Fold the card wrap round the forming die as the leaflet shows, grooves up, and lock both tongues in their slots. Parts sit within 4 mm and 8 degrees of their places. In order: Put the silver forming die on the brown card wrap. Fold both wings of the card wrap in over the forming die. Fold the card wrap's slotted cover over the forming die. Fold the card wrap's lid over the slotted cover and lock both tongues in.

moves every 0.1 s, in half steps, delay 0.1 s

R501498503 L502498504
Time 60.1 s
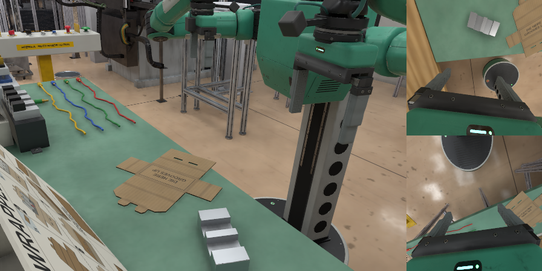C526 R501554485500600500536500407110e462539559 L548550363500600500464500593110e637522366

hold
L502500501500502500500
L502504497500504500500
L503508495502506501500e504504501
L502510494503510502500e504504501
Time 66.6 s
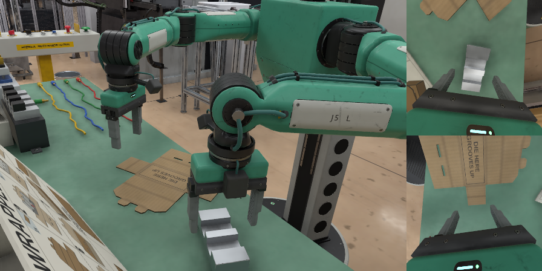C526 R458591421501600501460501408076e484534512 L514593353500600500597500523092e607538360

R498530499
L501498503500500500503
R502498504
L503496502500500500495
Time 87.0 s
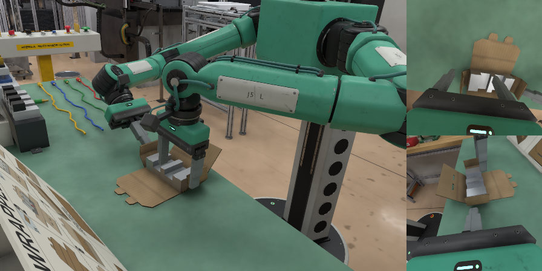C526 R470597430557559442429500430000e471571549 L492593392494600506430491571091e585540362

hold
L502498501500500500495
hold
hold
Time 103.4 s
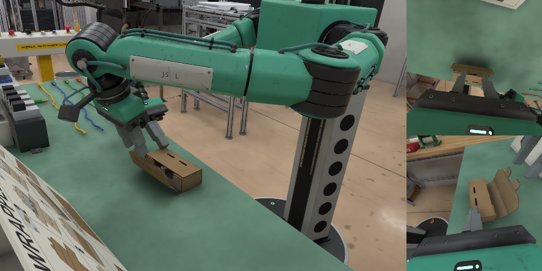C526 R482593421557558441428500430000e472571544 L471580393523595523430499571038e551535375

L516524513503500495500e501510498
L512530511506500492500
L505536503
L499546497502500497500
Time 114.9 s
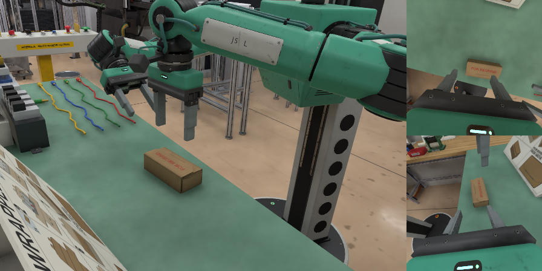C526 R467576437557559442428500430061e466563555 L489570395500600500430500571080e576530364

done
